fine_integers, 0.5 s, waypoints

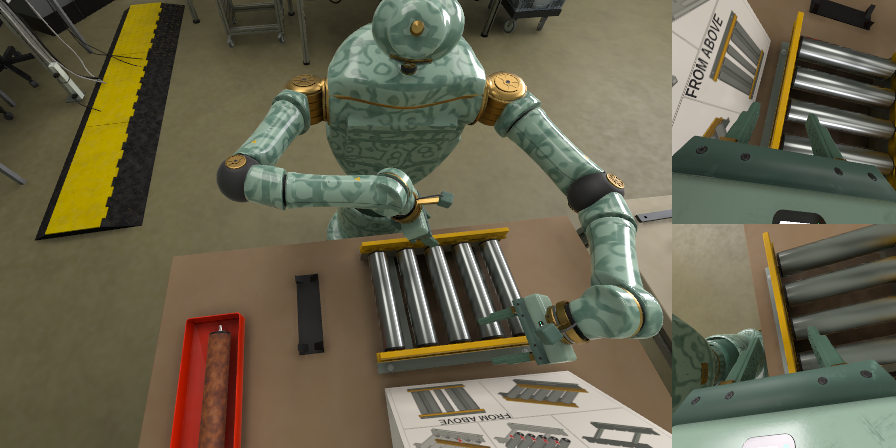R 421 63 938, -7 57 -82, 99 12 0, 64. L 672 156 939, 8 -59 -80, -99 -13 -1, 64. Base. Camera 781 -136 1583, -50 -3 -87, -2 100 -2
42068,6256,93760,-17415,-19709,-5472,6416,67156,15627,93888,19889,-17499,6591,6413,0,0,0

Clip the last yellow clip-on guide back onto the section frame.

42293,3561,98038,-17378,-19670,-5521,7026,66731,18225,98079,19881,-17498,6563,7023,-1,3,0
